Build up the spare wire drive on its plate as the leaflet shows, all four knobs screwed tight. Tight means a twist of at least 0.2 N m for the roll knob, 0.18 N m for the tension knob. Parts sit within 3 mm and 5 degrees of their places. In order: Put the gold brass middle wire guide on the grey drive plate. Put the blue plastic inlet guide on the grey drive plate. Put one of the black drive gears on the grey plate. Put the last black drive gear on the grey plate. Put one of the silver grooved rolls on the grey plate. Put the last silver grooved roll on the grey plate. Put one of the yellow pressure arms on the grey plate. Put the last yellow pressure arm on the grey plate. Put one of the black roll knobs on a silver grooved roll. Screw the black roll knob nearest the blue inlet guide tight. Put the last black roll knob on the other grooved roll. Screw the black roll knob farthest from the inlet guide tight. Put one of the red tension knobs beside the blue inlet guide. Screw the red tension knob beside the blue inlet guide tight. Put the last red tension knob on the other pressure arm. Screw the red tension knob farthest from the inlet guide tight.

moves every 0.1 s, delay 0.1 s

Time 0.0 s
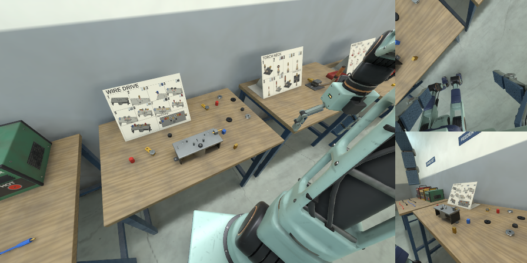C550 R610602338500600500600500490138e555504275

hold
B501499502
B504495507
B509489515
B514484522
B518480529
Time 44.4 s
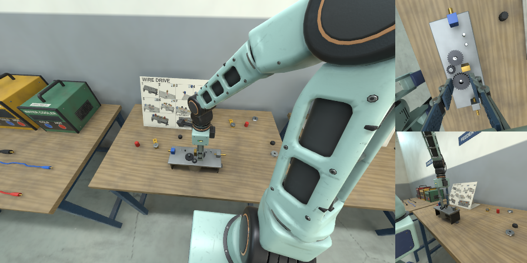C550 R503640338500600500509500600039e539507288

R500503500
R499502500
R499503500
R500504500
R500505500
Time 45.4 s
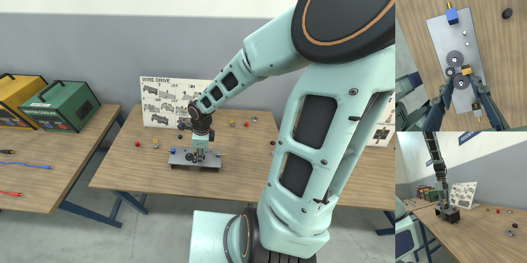C550 R503645338500600500509500600039e539509293

R500503500
R500502500
R500502500
R500502500
R500502500
R500500500
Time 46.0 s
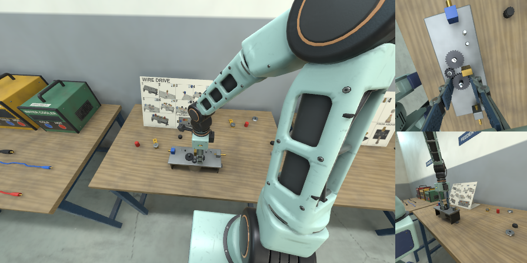C550 R503647338500600500509500600039e538509294

hold
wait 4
R500500500500500500510
hold
hold
hold
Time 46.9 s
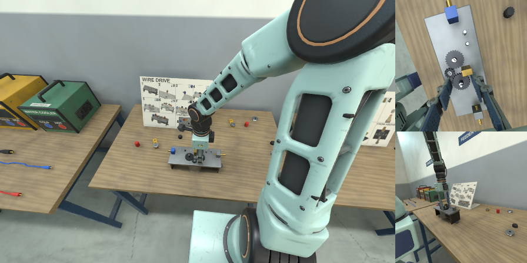C550 R503647338500600500509500600050e538509294

hold
R500499500
R500496500
R501489500
R504480501
R518473503
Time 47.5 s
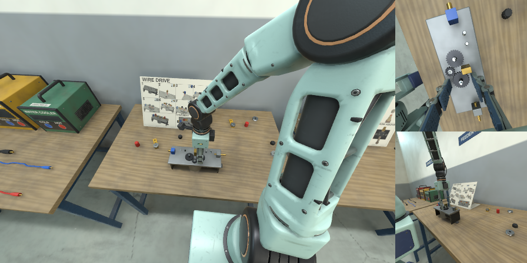C550 R504643338500600501509499600050e539508292

R534473506500500500504
R548483509
R554495510
R558503510
R558506510
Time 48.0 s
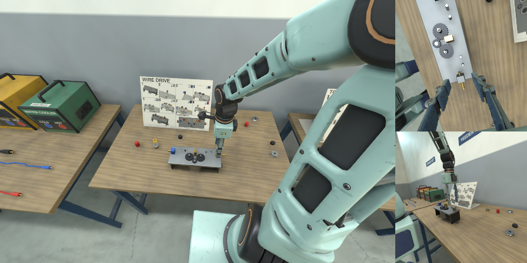C550 R526634342500600501509499600054e543504280

R556507510
R557507511
R558506511
R558507510
R558507510
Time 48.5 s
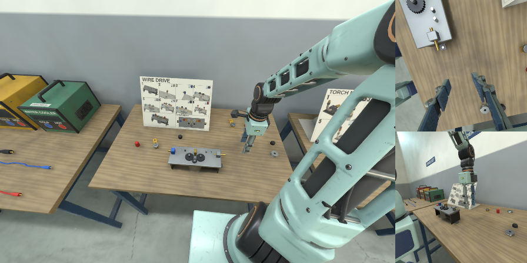C550 R558638348500600500509500600054e555507284

R556507510
R557508510
R556509511
R555514511
R550521509
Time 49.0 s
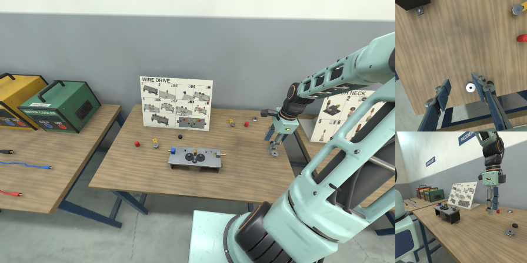C550 R590642353500600500509500600054e570514289

R541532508
R528538506
R513534503
R503523501
R499512501
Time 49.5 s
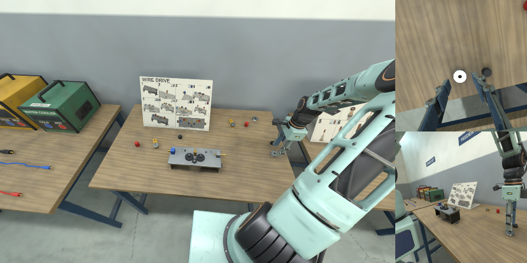C550 R606659356500600500509500600054e584527297

hold
hold
R499499500
hold
R499501500
R499507498
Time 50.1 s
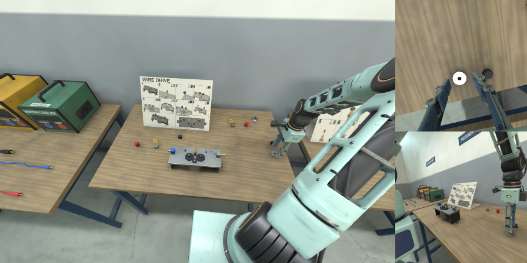C550 R606661356501600500509500600054e585528299

R499512497
R500514497
R500513499
R500508500
R500502500
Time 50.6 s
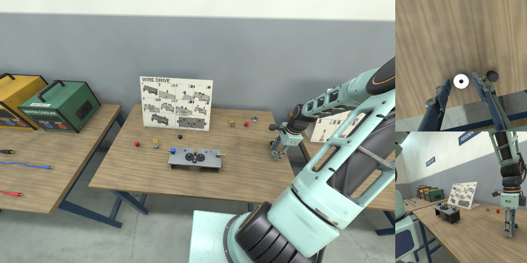C550 R606667355501600500509500600054e586531301

hold
R500500500500500500460
R500500500500500500460
R500500500500500500460
hold
hold
